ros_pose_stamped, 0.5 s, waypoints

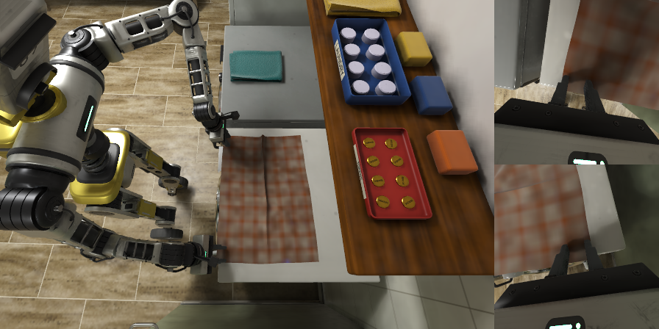R 422 -311 867, 57 0 -82, 0 -100 0, 30. L 426 131 866, 30 0 -95, 0 -100 0, 30. Camera 498 -315 1701, 1 37 -93, 100 0 1
right_pose: {position: {x: 0.4223, y: -0.3110, z: 0.8669}, orientation: {x: -0.954, y: 0.000, z: -0.299, w: 0.002}}
right_gripper: {position: 0.0298}
left_pose: {position: {x: 0.4258, y: 0.1311, z: 0.8657}, orientation: {x: -0.988, y: 0.002, z: -0.152, w: 0.000}}
left_gripper: {position: 0.0298}

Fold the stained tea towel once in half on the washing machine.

right_pose: {position: {x: 0.4218, y: -0.3083, z: 0.8639}, orientation: {x: -0.955, y: 0.001, z: -0.295, w: 0.003}}
right_gripper: {position: 0.0057}
left_pose: {position: {x: 0.4256, y: 0.1286, z: 0.8627}, orientation: {x: -0.989, y: -0.001, z: -0.151, w: -0.002}}
left_gripper: {position: 0.0059}
